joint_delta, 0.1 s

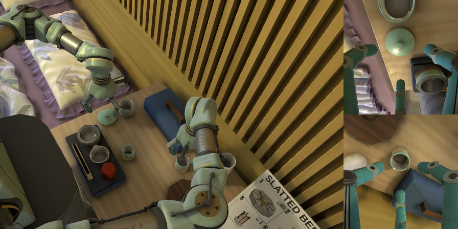R joints 84 23 -92 79 -126 101 115, 569 -114 879, -1 0 -100, 0 100 0, 63, tips 0 -40 147, 34 20 146, -34 19 146. L joints 69 46 -82 116 -141 110 -36, 431 209 850, -1 0 -100, 34 -94 0, 87, tips 0 52 146, 44 -26 147, -44 -26 147. Torso joints 364. Camera 182 -389 1741, 41 40 -82, 81 -57 13

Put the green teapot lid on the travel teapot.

R500500500500500500500501i500500500m501500500 L496500499490498492495499t500500500i500500500m500500500
